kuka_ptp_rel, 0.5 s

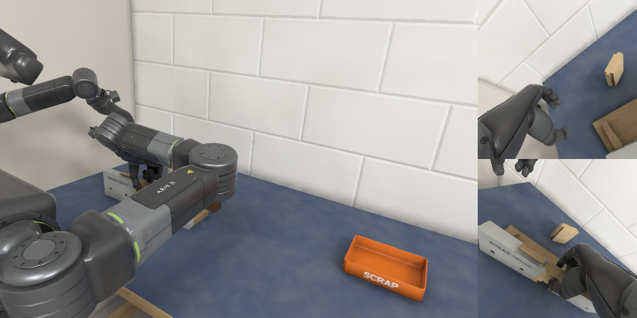R joints 107 5 -86 97 -119 94 -90, 498 87 72, 1 0 -100, 100 1 1, 9, tips 16 29 124, 16 62 125, 7 44 67, -10 41 59, -21 40 54. L joints 112 55 -80 95 74 -80 41, 591 289 151, 0 0 -100, -100 -1 0, 47, tips 15 -16 124, 24 -78 125, 6 -78 125, -10 -40 66, -21 -39 60. Torso joints 181. Base. Camera -100 -565 498, 81 46 -35, 52 -85 7

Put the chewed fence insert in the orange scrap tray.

R: PTP_REL {A1 4.18, A2 -0.37, A3 3.47, A4 -2.19, A5 4.26, A6 2.33, A7 -2.83}
R: GRIP(0.0)
R: SET_middle({middle_x 0.0, middle_y 0.1, middle_z -2.4})
R: SET_ring({ring_x 0.2, ring_y 1.1, ring_z -3.2})
R: SET_little({little_x -0.5, little_y 1.5, little_z -2.0})
L: PTP_REL {A1 0.01, A2 0.02, A3 0.00, A4 0.06, A5 0.00, A6 -0.02, A7 0.03}
L: GRIP(47.2)
